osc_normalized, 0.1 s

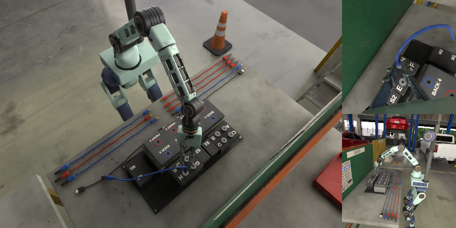R 684 -138 193, 36 -37 -86, -71 -70 1, 16. Base. Camera 881 -370 1161, -39 31 -87, 63 78 -1

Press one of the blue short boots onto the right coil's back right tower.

[0.000, -0.001, -0.002, 0.000, 0.000, 0.000, 0.87, 0.000, 0.000, 0.000]
